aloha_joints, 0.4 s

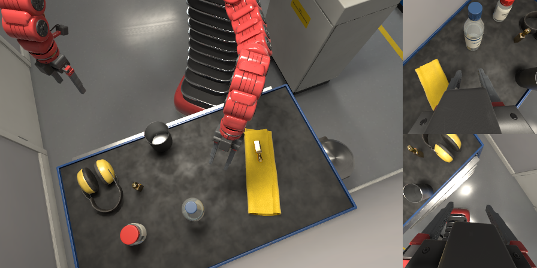R joints 47 32 -30 4 4 -35 17, 700 -185 282, 10 0 -99, -4 -100 0, 80. L joints -3 15 23 18 44 -31 -7, 721 339 175, 50 -2 -87, 2 -100 3, 40. Torso joints 855. Camera 911 392 996, -30 -17 -94, -41 91 -3
[-0.057, 0.254, 0.406, 0.321, 0.770, -0.536, -0.124, 0.50, 0.825, 0.561, -0.528, 0.073, 0.072, -0.606, 0.291, 1.00, 0.855]

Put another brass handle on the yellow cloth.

[-0.111, 0.302, 0.331, 0.294, 0.722, -0.506, -0.307, 0.50, 0.838, 0.560, -0.528, 0.074, 0.070, -0.605, 0.279, 1.00, 0.855]
